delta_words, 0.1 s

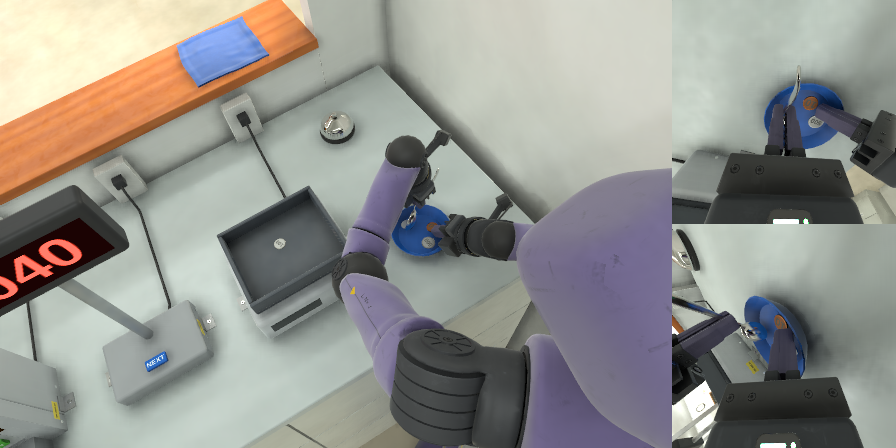R 81 808 459, -48 70 54, 56 71 -42, 0. L 45 771 511, 12 98 14, 68 2 -73, 2. Camera 827, -13 85 52, 99 15 0

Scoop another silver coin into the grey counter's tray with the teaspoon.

R down 2 tipaway 0 L right 2 away 2 tipaway 0 close 2
